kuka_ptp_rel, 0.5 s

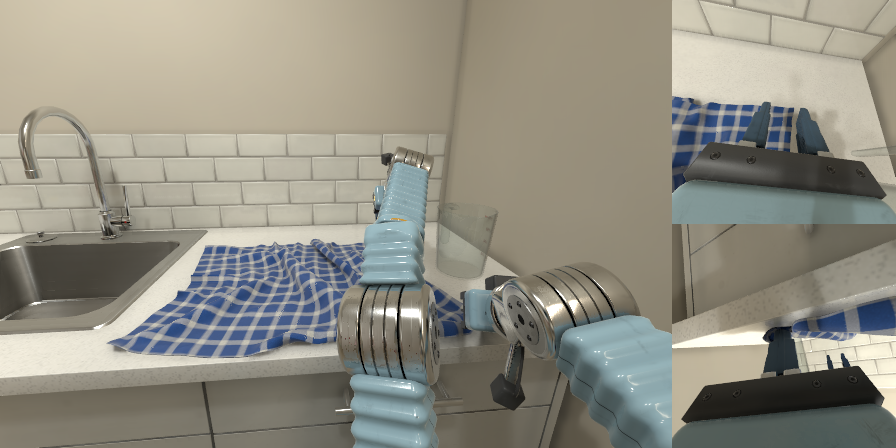R joints -63 55 38 48 -46 52 19, 244 472 931, 21 79 -58, -96 27 0, 0. L joints -9 -3 -70 53 -29 61 -160, 177 797 1006, 6 78 -62, 100 -7 0, 38. Torso joints 254. Camera -21 95 1204, 9 95 -29, 100 -9 0

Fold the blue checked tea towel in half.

R: PTP_REL {A1 -0.05, A2 0.03, A3 0.02, A4 -0.18, A5 0.02, A6 0.11, A7 -0.08}
R: GRIP(0.1)
L: PTP_REL {A1 19.10, A2 3.47, A3 12.53, A4 1.17, A5 8.18, A6 -4.11, A7 -3.47}
